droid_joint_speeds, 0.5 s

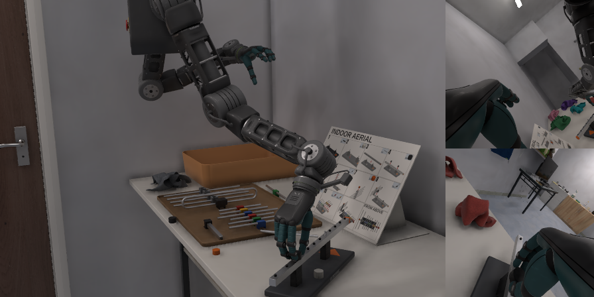R joints 20 4 66 66 -57 -74 90, 255 -669 97, -2 -2 -100, -78 -62 3, 23, tips 15 27 124, 23 64 125, 6 65 125, -10 40 66. L joints -19 26 7 135 96 -63 -58, 359 122 459, 25 -66 -71, -24 67 -70, 96, tips 15 12 123, 21 -106 124, 4 -106 125, -13 -107 122. Torso joints 617. Base. Camera -70 -1809 579, 14 97 -20, 99 -15 -4

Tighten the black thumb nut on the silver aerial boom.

[0.33, 0.38, 0.22, -0.67, -0.15, -0.42, 0.95, 0.95, 0.001, 0.007, 0.000, 0.000, -0.007, 0.000, 0.000, -0.007, -0.002, 0.000, 0.000, 0.000, 0.00, 0.00, 0.00, 0.00, 0.00, 0.00, 0.00, 0.00, 0.000, 0.000, 0.000, 0.000, 0.000, 0.000, 0.000, 0.000, 0.000, 0.000, 0.000, 0.000, 0.000, 0.000, 0.000, 0.000]
